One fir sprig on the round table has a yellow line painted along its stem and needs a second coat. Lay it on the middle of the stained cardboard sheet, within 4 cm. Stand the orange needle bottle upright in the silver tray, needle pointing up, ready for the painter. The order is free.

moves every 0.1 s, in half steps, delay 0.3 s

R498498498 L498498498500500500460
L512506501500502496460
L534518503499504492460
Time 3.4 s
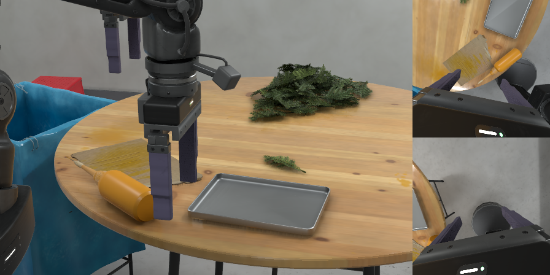C521 R490611468500600500477500403110e415525435 L455602613500600500477500403110e406518546

L560532506497504488500
R498500500 L582542508496506484460
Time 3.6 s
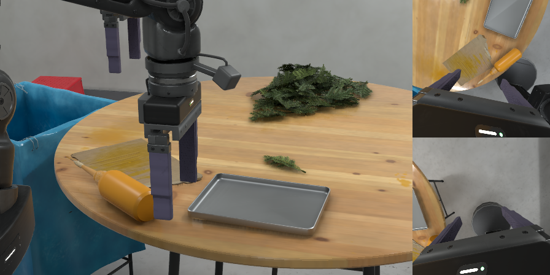C521 R490611468500600500477500403110e415525435 L456603613501600500476500403110e406518546

L592546509496508482460
L594548509496508480460
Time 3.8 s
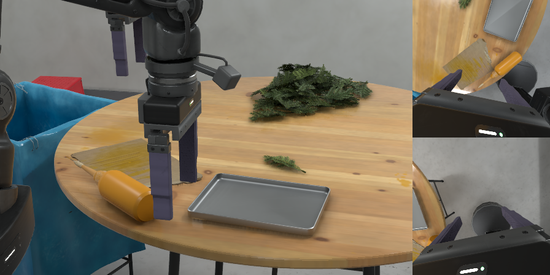C521 R490611468500600500477500403110e415525435 L460605614504600499475500403099e407519548

L594548509494508477467
L593548511494508477500
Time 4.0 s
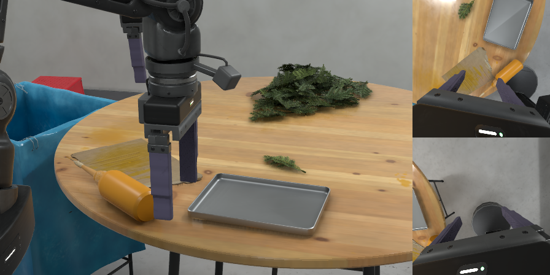C521 R491611468500600500477500403110e415525435 L473612615511599496472500404077e411522556

L595548511494508479500
L596548509494508479500
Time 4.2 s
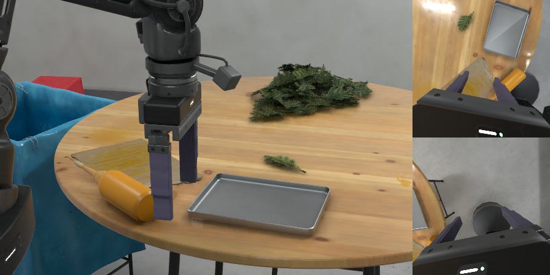C521 R491611468500600500477500403110e415525435 L483617616519598493469499405059e415525562

L594546509494508479500
L594546509494506479500
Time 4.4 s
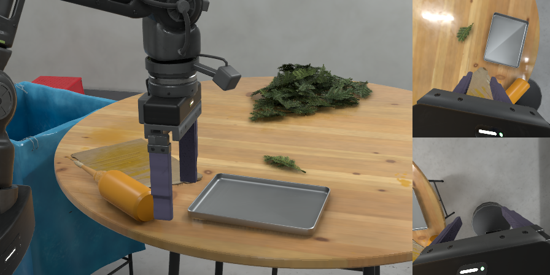C521 R490611468500600500477500403110e415525435 L494623618525596490466499406044e420530568

L594548509494506479500
L591550511494508479500e537572552
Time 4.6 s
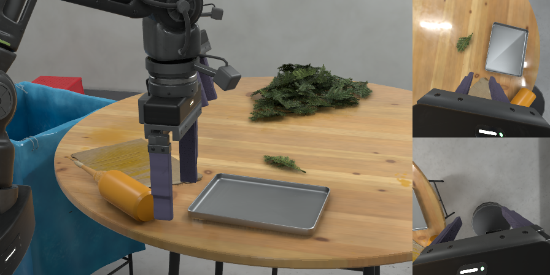C521 R491611468500600500477500403110e415525435 L502627618530594487464499407044e422532571

L589550511492508479500
L587552510492506477500
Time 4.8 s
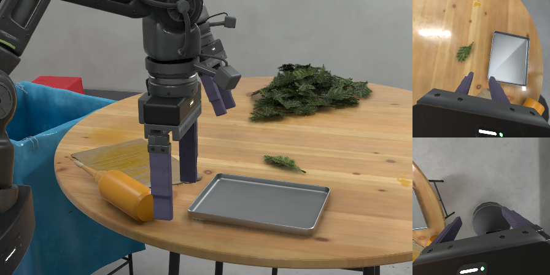C521 R491611468500600500477500403110e415525435 L515634620538591483460499408044e430542579

L586558506492508477500
L580560508492508479500
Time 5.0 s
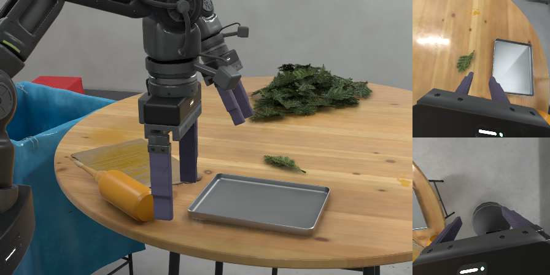C521 R491611468500600500477500403110e415525435 L525640621543588478457499410044e434551584

L564556506494506483500
L544544504495504485500
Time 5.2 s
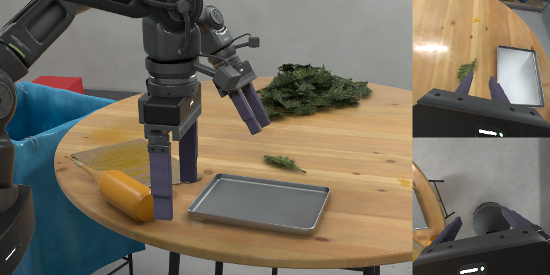C521 R490611468500600500477500403110e415525435 L534646622549583474454499411044e439562588

L524526502
L508508501
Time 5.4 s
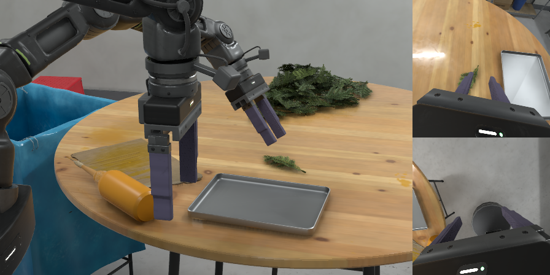C521 R491611468500600500477500403110e415525435 L542653623553579470452499412044e444574590

hold
L498496500500500498500
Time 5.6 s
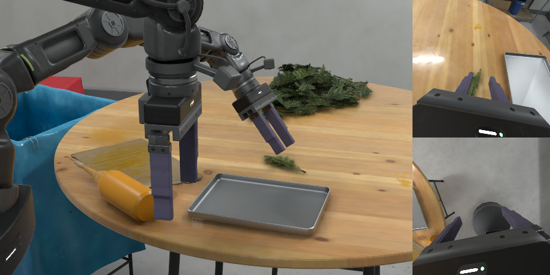C521 R491611468500600500477500403110e415525435 L545657623555577469451499413044e446580590

hold
hold
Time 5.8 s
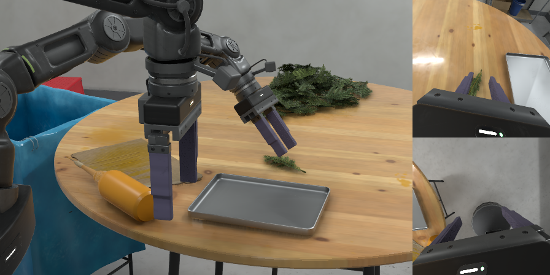C521 R490611468500600500477500403110e415525435 L545657623556577469451500413044e446581590

L504508498
L516524496
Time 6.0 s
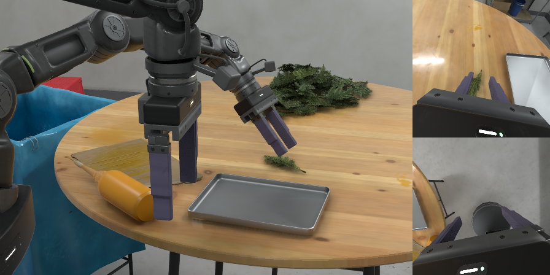C521 R490611468500600500477500403110e415525435 L545657623556577469451500413044e446581590

L523534492
L525534490
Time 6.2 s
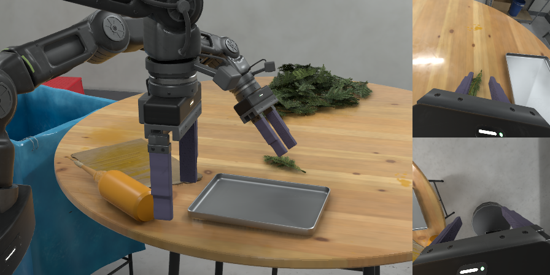C521 R490611468500600500477500403110e415525435 L546658623556577469451500413044e447582590

L521528490
L517522490
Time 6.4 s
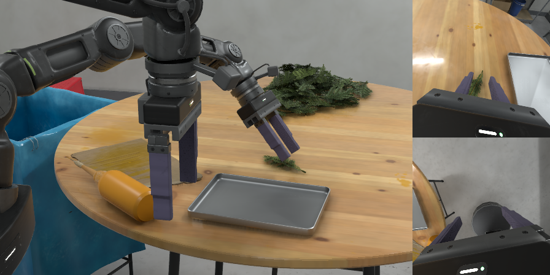C521 R491611468500600500477500403110e415525435 L549662623556577468451500413044e450588589

L509512493
hold
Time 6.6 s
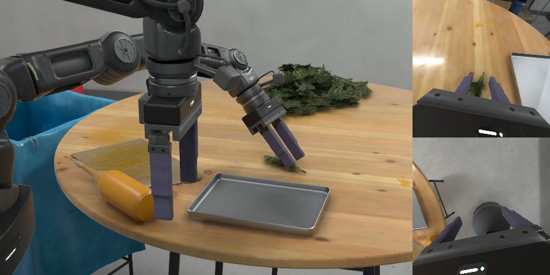C521 R491611468500600500477500403110e415525435 L551665622556577468451500413044e453594587

hold
L496498498500500500496
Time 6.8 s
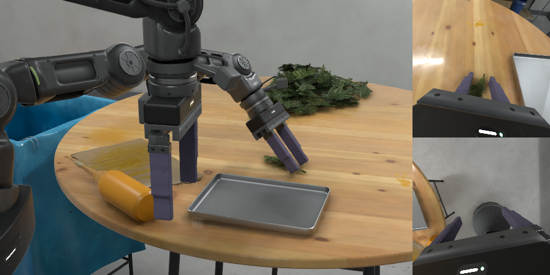C521 R491611468500600500477500403110e415525435 L553667621556577468451500413044e454597586

hold
hold
L496498498500500500496
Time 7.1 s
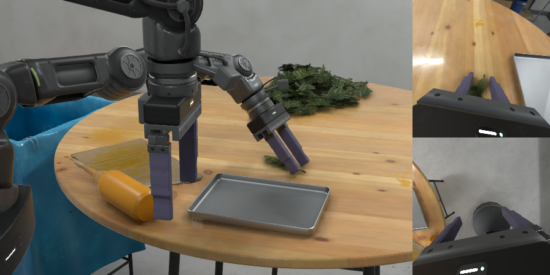C521 R490611468500600500477500403110e415525435 L553667621556577469451500413044e454599585

hold
L496498498500500500496
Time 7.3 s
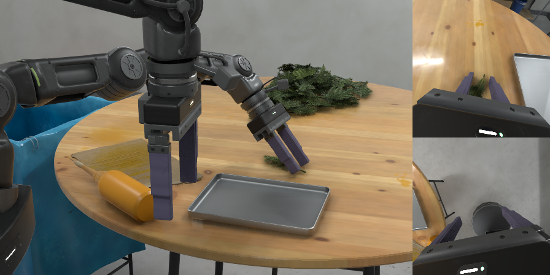C521 R490611468500600500477500403110e415525435 L553667621556577469451500413040e454599585

hold
L498498498500500500496
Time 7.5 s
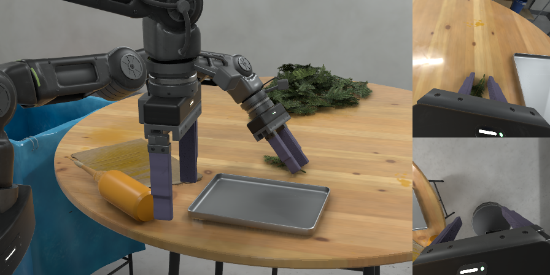C521 R490611468500600500477500403110e415525435 L553667621556577469451500413036e454599585

hold
L498498496500500500496
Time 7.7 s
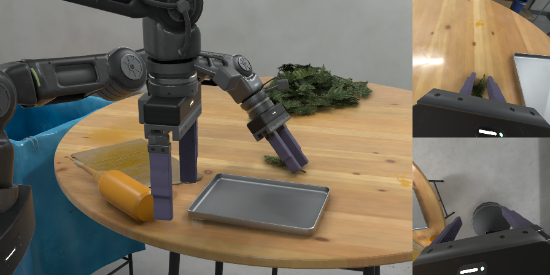C521 R491611468500600500477500403110e415525435 L553667621556577468451500413032e454599585

hold
L496498496500500500496
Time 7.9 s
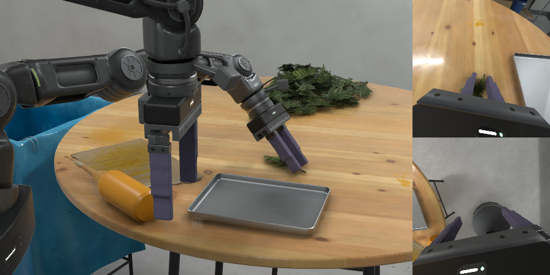C521 R490611468500600500477500403110e415525435 L553667621556577468451500413028e455600584

hold
L496498496500500500496
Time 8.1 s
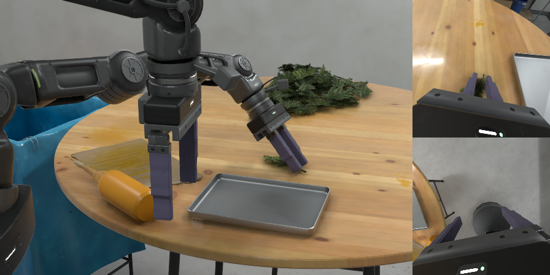C521 R491611468500600500477500403110e415525435 L553667621556577469451500413024e455600584

hold
L496498498500500500496
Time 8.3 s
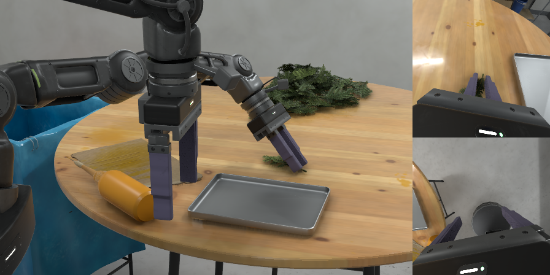C521 R491611468500600500477500403110e415525435 L553667621556577469451500413020e455600584

hold
hold
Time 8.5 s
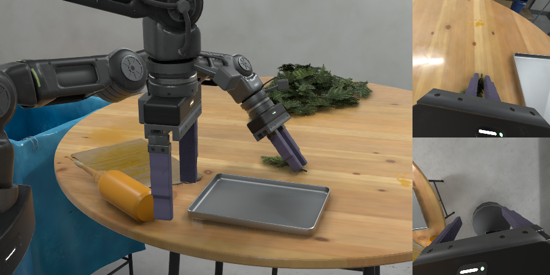C521 R490611468500600500477500403110e415525435 L553667621556577469451500413017e455599585

hold
L498482498500500500496
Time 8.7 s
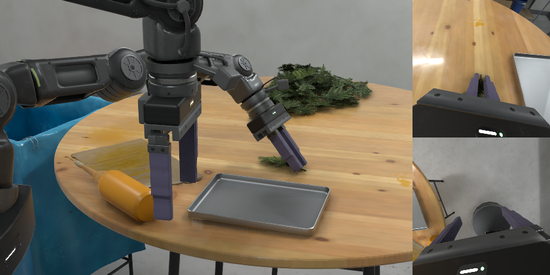C521 R490611468500600500477500403110e415525435 L553667621556577469451500413015e455600584

L498456498
L496438498
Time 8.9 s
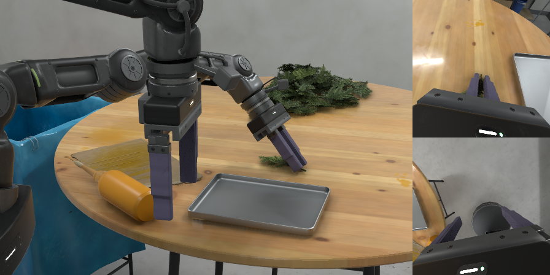C521 R491611468500600500477500403110e415525435 L553667621556577469451500413015e455600584

L494440497
L496458496
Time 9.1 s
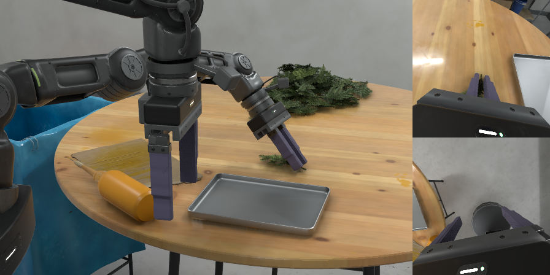C521 R491611468500600500477500403110e415525435 L553663621556577468451500413015e454596585

hold
L496494498
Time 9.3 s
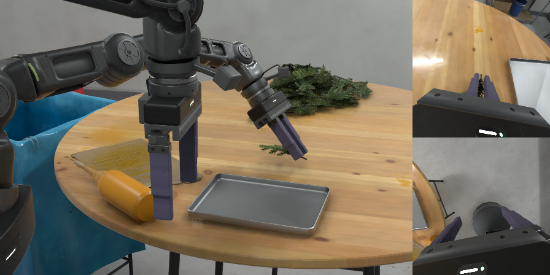C521 R490611468500600500477500403110e415525435 L553657621556577469451500413015e453589586

hold
hold
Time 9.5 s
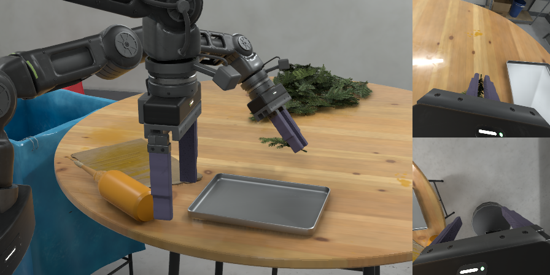C521 R490611468500600500477500403110e415525435 L553655621556577469451500413015e453588586

hold
hold
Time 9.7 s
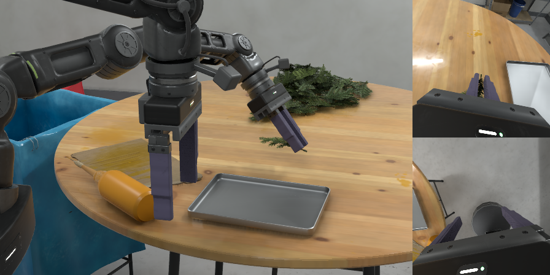C521 R491611468500600500477500403110e415525435 L553655621556577468451500413015e452588586

L496496496
L494494495
hold
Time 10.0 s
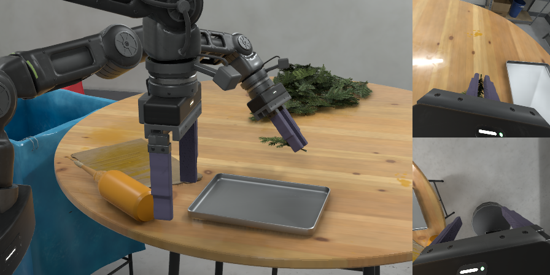C521 R491611468500600500477500403110e415525435 L553655621556577468451500413015e452588586

hold
hold
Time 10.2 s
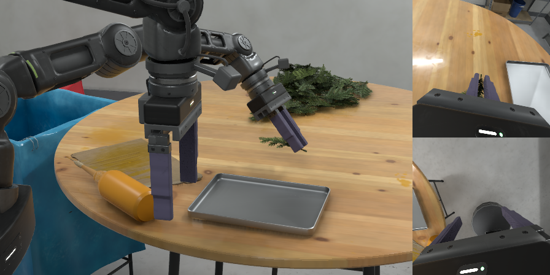C521 R491611468500600500477500403110e415525435 L552654621556577468451500413015e452586587

L474498500
L446496501
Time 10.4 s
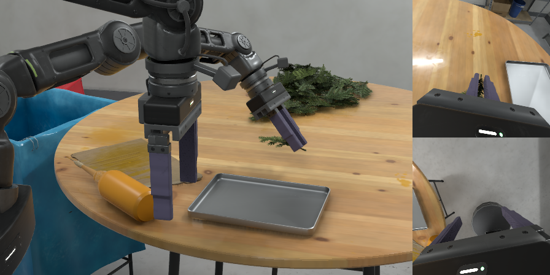C521 R490611468500600500477500403110e415525435 L552654621556577468451500413015e452586587

L417492502
L402494499500500500500
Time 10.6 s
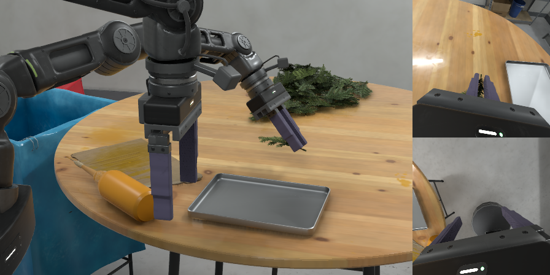C521 R491612468500600500477500403110e415525435 L551655621556577468451500413015e450583588

L396496500
L396496500
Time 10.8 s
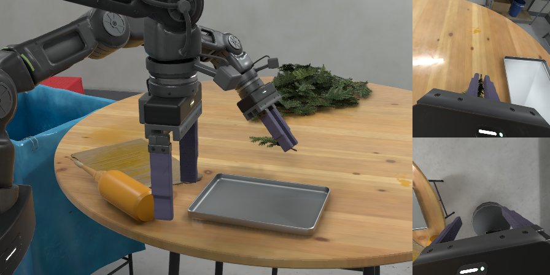C521 R490611468500600500477500403110e415525435 L542654621556577469451500413015e442573591

L396496500
L394498500
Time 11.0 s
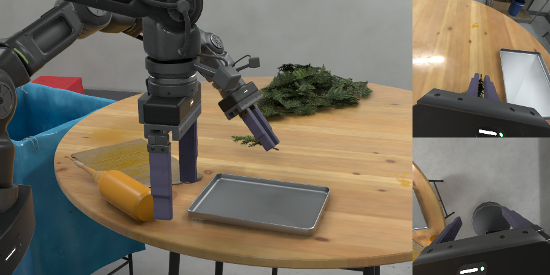C521 R490611468500600500477500403110e415525435 L531654621556577470452501412015e434565593

L396498500
L396498500
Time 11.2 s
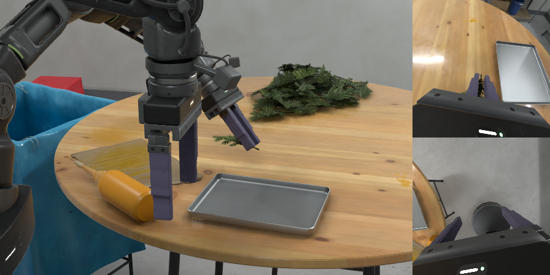C521 R491611468500600500477500403110e415525435 L520654622556577470452501412015e426559593

L396498500
L395498502
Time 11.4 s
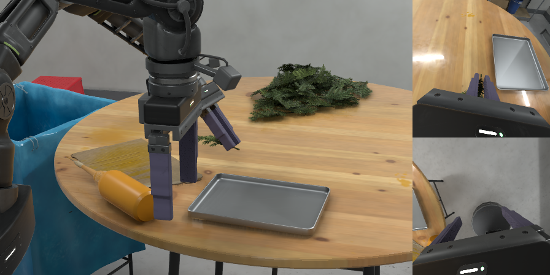C521 R490611468500600500477500403110e415525435 L508654622556577470452501412015e420554592

L395498502
L396502500
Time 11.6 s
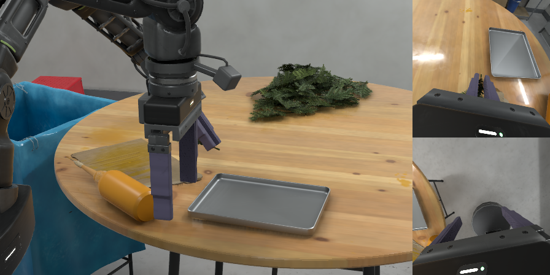C521 R490611468500600500477500403110e415525435 L497654622556577470452501412015e415550591

L400514500
L407528501
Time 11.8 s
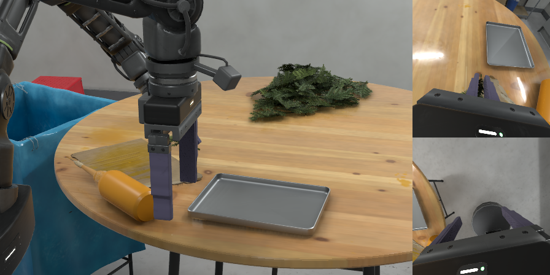C521 R490611468500600500477500403110e415525435 L485654622556577470452501412015e410547589

L428542501
L448546501e488524517
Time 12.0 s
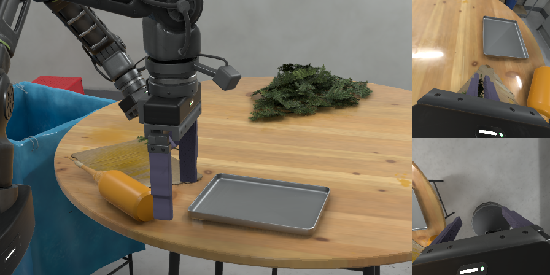C521 R490611468500600500477500403110e415525435 L474655623556577469452501412015e406545589

L468538499e499520514
L484526498
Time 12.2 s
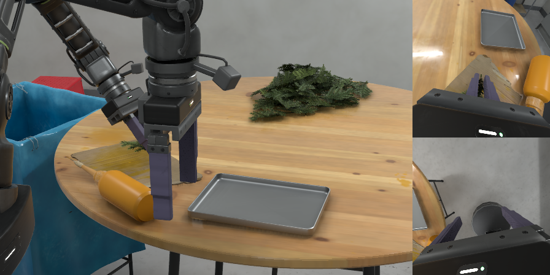C521 R490611468500600500477500403110e415525435 L466660623556577469451500413015e403547590

R498498498 L492512499
hold
